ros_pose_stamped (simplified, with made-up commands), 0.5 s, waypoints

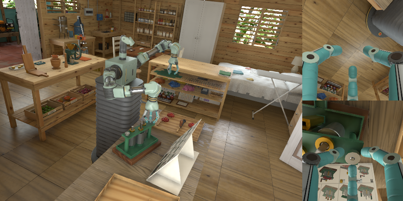R 510 -414 186, 1 0 -100, 59 81 1, 36, tips 0 -26 147, 23 13 147, -23 13 147. L 408 276 329, 0 0 -100, -39 -92 0, 46, tips 0 31 146, 27 -15 147, -27 -15 147. Base. Camera 930 -1540 910, -32 84 -43, 91 40 10
right_pose: {position: {x: 0.5102, y: -0.4144, z: 0.1859}, orientation: {x: 0.307, y: 0.952, z: 0.002, w: 0.005}}
right_gripper: {position: 0.0365}
right_thumb: {thumb_x: 0.0000, thumb_y: -0.0261, thumb_z: 0.1467}
right_index: {index_x: 0.0227, index_y: 0.0134, index_z: 0.1472}
right_middle: {middle_x: -0.0228, middle_y: 0.0129, middle_z: 0.1469}
left_pose: {position: {x: 0.4084, y: 0.2761, z: 0.3293}, orientation: {x: 0.980, y: -0.200, z: -0.001, w: 0.002}}
left_gripper: {position: 0.0456}
left_thumb: {thumb_x: 0.0000, thumb_y: 0.0307, thumb_z: 0.1465}
left_index: {index_x: 0.0268, index_y: -0.0153, index_z: 0.1465}
left_middle: {middle_x: -0.0269, middle_y: -0.0152, middle_z: 0.1466}
base: {forward: 0.0000, left: 0.0000, turn_left: 0.000}

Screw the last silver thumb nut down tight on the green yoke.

right_pose: {position: {x: 0.5103, y: -0.4144, z: 0.1859}, orientation: {x: -0.323, y: 0.947, z: -0.001, w: 0.004}}
right_gripper: {position: 0.0368}
right_index: {index_x: 0.0220, index_y: 0.0135, index_z: 0.1472}
right_middle: {middle_x: -0.0232, middle_y: 0.0138, middle_z: 0.1469}
left_pose: {position: {x: 0.4086, y: 0.2761, z: 0.3294}, orientation: {x: 0.979, y: -0.201, z: 0.001, w: 0.000}}
left_gripper: {position: 0.0459}
left_thumb: {thumb_x: 0.0000, thumb_y: 0.0308, thumb_z: 0.1464}
left_index: {index_x: 0.0273, index_y: -0.0159, index_z: 0.1465}
left_middle: {middle_x: -0.0273, middle_y: -0.0152, middle_z: 0.1466}
base: {forward: -0.0001, left: 0.0001, turn_left: 0.000}
